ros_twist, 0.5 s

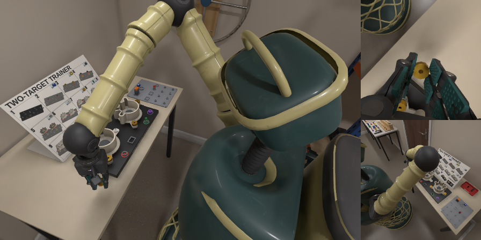R 455 163 95, 0 -1 -100, 74 67 0, 24. Base. Camera 101 324 737, 31 -64 -70, -85 -51 9

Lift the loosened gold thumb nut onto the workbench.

twist: {linear: {x: -0.048, y: 0.080, z: -0.086}, angular: {x: 0.01, y: 0.00, z: -0.90}}
gripper: {position: 0.000}
cmd_vel: {linear: {x: 0.000, y: 0.000}, angular: {z: 0.000}}
